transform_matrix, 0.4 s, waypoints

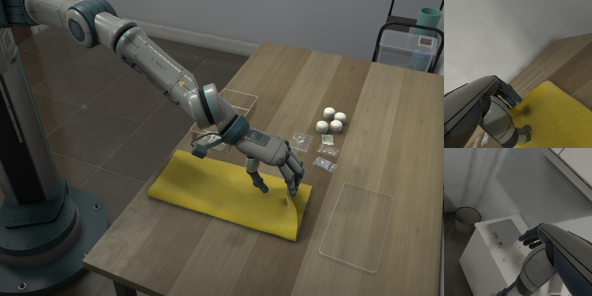R 499 0 354, 0 0 -100, 98 -17 0, 93, tips 15 -10 122, 21 103 119, 4 105 123, -13 105 119, -28 101 98. L 659 717 40, 18 29 -94, -57 -75 -34, 47, tips 15 -16 122, 21 -79 123, 4 -78 122, -13 -78 119, -28 -79 107. Camera 1244 466 658, -75 17 -63, 21 98 1
right matrix: 0.175 0.985 0.000 0.499 0.985 -0.175 0.001 0.000 0.001 0.000 -1.000 0.354; gripper: 0.093; thumb: 0.015 -0.010 0.122; index: 0.021 0.103 0.119; middle: 0.004 0.105 0.123; ring: -0.013 0.105 0.119; little: -0.028 0.101 0.098
left matrix: 0.801 -0.571 0.179 0.659 -0.598 -0.748 0.290 0.717 -0.032 -0.339 -0.940 0.040; gripper: 0.047; thumb: 0.015 -0.016 0.122; index: 0.021 -0.079 0.123; middle: 0.004 -0.078 0.122; ring: -0.013 -0.078 0.119; little: -0.028 -0.079 0.107

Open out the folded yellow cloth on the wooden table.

right matrix: 0.174 0.985 0.000 0.499 0.985 -0.174 0.001 0.000 0.001 0.000 -1.000 0.354
left matrix: 0.791 -0.586 0.178 0.658 -0.611 -0.736 0.293 0.717 -0.041 -0.340 -0.940 0.073; gripper: 0.046; thumb: 0.015 -0.018 0.122; index: 0.021 -0.078 0.123; middle: 0.005 -0.079 0.122; ring: -0.013 -0.078 0.120; little: -0.028 -0.080 0.107
